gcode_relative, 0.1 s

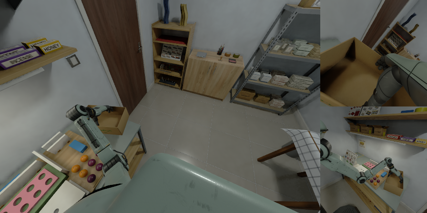R 644 -319 214, 0 0 -100, 28 -96 0, 115, tips 18 -16 144, 27 137 142, 6 129 145, -16 137 139. Base. Head -66 49. Camera 61 -71 882, 27 -60 -75, -91 -41 0

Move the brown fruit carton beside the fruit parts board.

G91 G1 X-6.0 Y-0.3 Z-0.1
M100 (base) 5.7 0.0 0.0
